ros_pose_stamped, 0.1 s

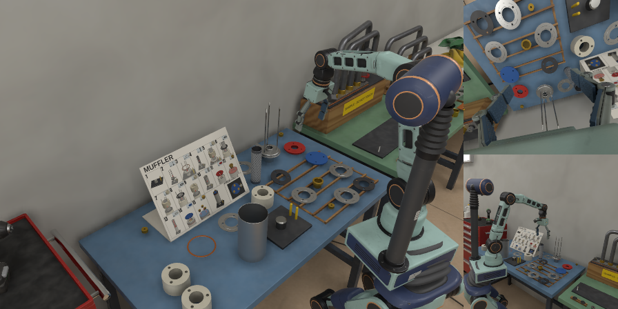R 508 51 321, 14 4 -99, -24 97 0, 122. Base. Camera -637 945 1144, 74 -36 -57, -44 -90 0
pose: {position: {x: 0.5081, y: 0.0511, z: 0.3212}, orientation: {x: -0.122, y: 0.990, z: 0.010, w: 0.072}}
gripper: {position: 0.1220}
base: {forward: 0.0000, left: 0.0000, turn_left: 0.000}

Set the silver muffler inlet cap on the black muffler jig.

pose: {position: {x: 0.5529, y: 0.0550, z: 0.3132}, orientation: {x: -0.181, y: 0.976, z: 0.023, w: 0.119}}
